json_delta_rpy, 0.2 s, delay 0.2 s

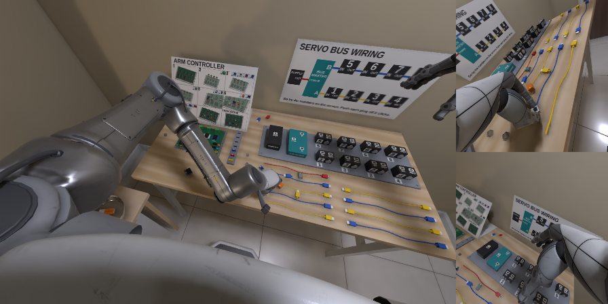R 584 -367 389, -5 29 -95, 99 17 0, 104, tips 9 -10 133, 25 112 135, 6 113 135, -11 113 131. L 412 -71 17, 2 -2 -100, -75 66 -3, 3, tips 16 -35 135, 17 -63 136, 7 -47 80, -11 -43 71. Base. Head 14 54. Camera 125 16 648, 56 15 -81, 25 -97 0

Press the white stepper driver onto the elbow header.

{"left": {"position": {"x": -1.0, "y": 1.1, "z": 10.4}, "rotation": {"roll": 0.2, "pitch": 0.2, "yaw": -0.1}, "grip": 0.00, "thumb": {"thumb_x": -0.9, "thumb_y": -0.3, "thumb_z": -0.2}, "middle": {"middle_x": 0.1, "middle_y": -0.2, "middle_z": -2.2}, "ring": {"ring_x": 0.0, "ring_y": 0.0, "ring_z": -2.5}}}
